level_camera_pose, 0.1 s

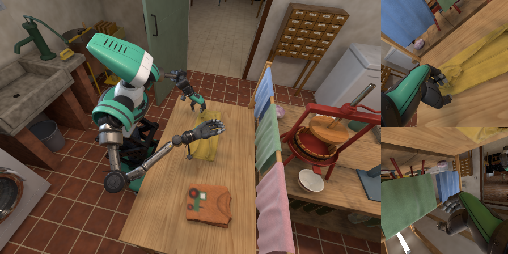R 181 656 538, 83 -53 -19, 45 41 79, 30, tips 15 24 124, 21 69 125, 4 70 125, -12 70 121, -28 72 110. L 85 834 849, 0 100 0, -99 0 14, 30, tips 15 -24 124, 21 -69 125, 4 -70 126, -12 -70 122, -27 -72 109. Base. Camera 1732, 4 76 64, 100 -5 0
R545664385583447481545541579030t500500500i500500500m500500500r500500500l500500500 L521708462500600500401500514030t500500500i500500500m500500500r500500500l500500500 B500500500

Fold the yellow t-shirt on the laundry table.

R545666382591484462539506592030i500501500l500499500 Lt500501500i500499500
